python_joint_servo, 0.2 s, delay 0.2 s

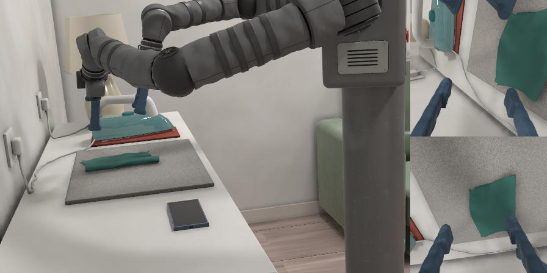R joints 92 23 -96 81 -119 83 -172, 654 -48 959, 25 16 -95, -47 88 2, 90. L joints 70 25 -63 70 96 -69 87, 747 58 968, 42 -52 -74, -36 65 -66, 90. Camera -50 1449 1251, 31 -92 -24, -95 -30 -8
right.servo_j([1.603, 0.393, -1.674, 1.414, -2.085, 1.443, -2.997])
right.gripper.move(0.090)
left.servo_j([1.217, 0.440, -1.103, 1.223, 1.669, -1.204, 1.517])
left.gripper.move(0.090)

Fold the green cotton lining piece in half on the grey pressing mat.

finish()
